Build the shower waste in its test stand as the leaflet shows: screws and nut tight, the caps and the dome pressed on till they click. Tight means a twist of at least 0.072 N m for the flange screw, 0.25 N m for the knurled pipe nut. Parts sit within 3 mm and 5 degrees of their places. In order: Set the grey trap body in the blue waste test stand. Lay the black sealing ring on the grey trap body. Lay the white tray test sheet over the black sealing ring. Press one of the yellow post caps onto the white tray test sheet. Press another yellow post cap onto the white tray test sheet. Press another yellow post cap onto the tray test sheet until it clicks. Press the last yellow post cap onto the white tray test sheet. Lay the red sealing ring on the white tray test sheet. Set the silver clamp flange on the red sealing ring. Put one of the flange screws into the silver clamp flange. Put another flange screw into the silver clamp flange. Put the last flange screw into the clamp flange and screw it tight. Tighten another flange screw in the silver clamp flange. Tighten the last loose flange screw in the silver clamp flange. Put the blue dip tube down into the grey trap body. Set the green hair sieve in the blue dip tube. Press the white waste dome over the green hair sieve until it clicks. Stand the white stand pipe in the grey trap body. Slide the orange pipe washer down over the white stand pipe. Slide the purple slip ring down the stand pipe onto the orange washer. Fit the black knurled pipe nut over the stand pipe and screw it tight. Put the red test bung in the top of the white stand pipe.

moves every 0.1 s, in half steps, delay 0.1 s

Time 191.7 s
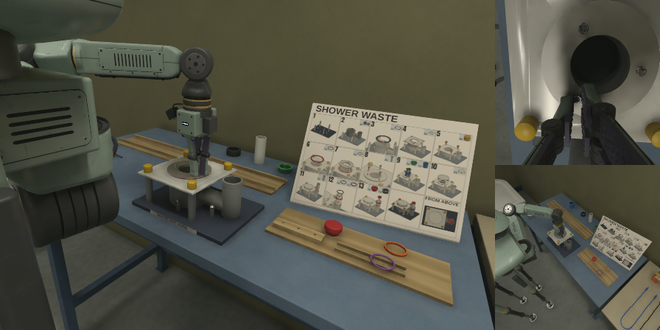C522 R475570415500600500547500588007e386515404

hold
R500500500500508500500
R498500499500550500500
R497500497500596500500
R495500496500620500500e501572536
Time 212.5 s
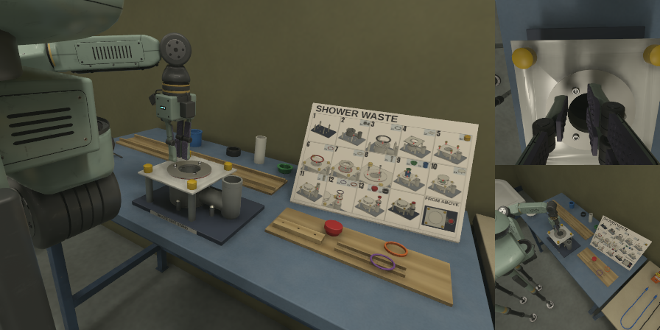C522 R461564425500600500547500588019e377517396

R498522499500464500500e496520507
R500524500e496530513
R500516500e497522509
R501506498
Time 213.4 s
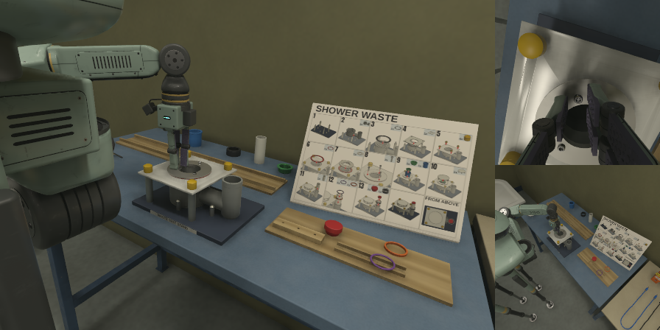C522 R461569425500600500527500596020e376521397

hold
hold
hold
hold
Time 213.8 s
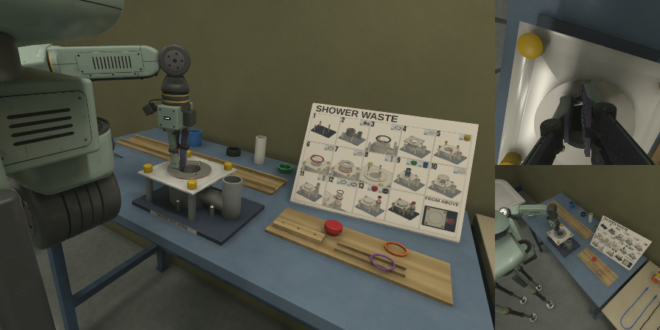C522 R461570425500600500527500596008e376521397

hold
hold
hold
hold
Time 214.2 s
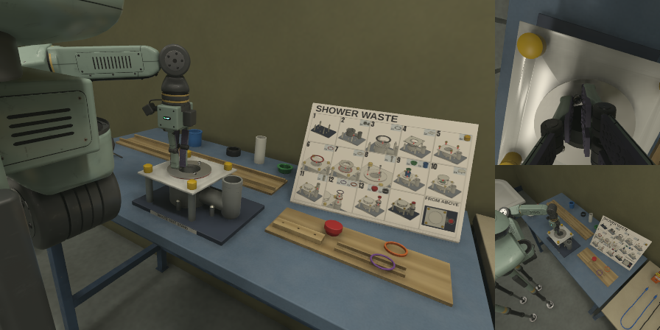C522 R461570425500600500527500596008e376521397

R501500498500508500500
R499500497500550500500
R497500495500596500500
R497500495500618500500e497532514
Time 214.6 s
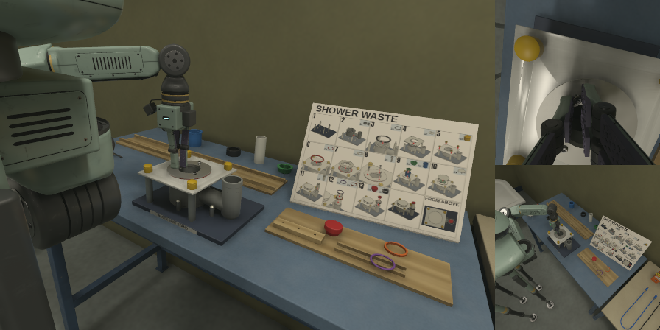C522 R461570425500600500540500592007e376523398

R496500494500626500500e497510501
R495500496500624500500e494508498
R492500497500626500500e497506497
R494500500499624502500e497512503
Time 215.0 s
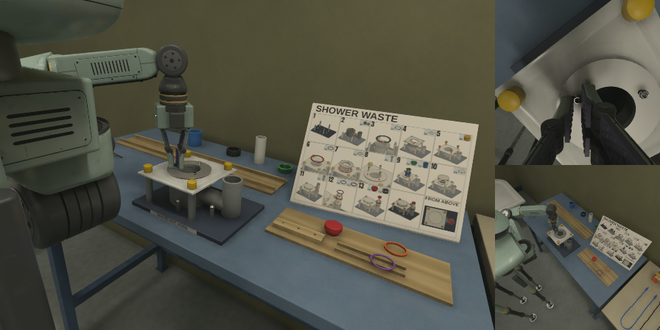C522 R460570424500600500596500528007e375527399

R493500502500626500500e498506499
R493500502500624500500e496498494
R494500504500624500500e497496495
R494500504500626500500e499500497
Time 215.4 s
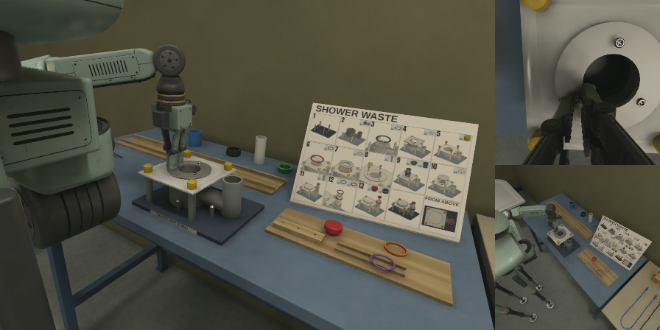C522 R459570424500600500582500443007e374528399

R496500507500626500500e499498497
R497500508502626501500e501494498
R499500508502626501500e500498500
R502500507500624500500e504494501
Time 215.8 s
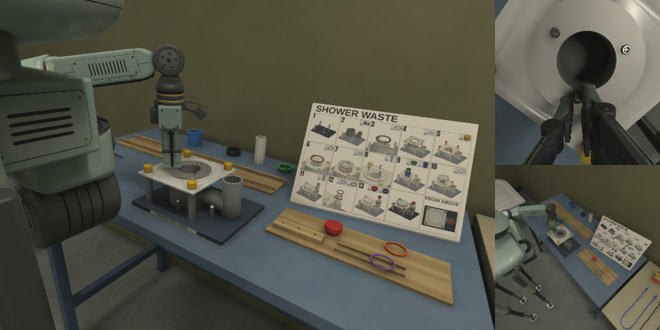C522 R458570425500600500507500400007e374528398

R502500507500624500500e504490499
R504500508502624501500e505496504
R504500506502624501500e505496504
R507500504500624500500e506498506
